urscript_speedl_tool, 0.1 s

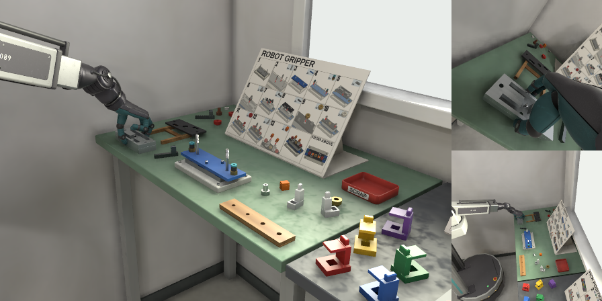R -278 509 1347, 0 100 0, 79 0 61, 52, tips 15 13 122, 23 80 123, 6 80 123, -8 30 73, -17 31 65. Base. Camera 529, 0 38 93, 100 0 0

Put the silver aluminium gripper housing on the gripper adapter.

speedl(in_tool([0.004, 0.004, -0.059, 0.00, 0.00, 0.00]), a=5)
rq_move(153)
set_thumb([0.000, 0.000, 0.000])
set_index([0.000, 0.000, 0.000])
set_middle([0.000, 0.000, 0.000])
set_ring([0.000, -0.006, -0.019])
set_little([-0.001, -0.005, -0.015])
set_base([0.000, 0.000, 0.00])
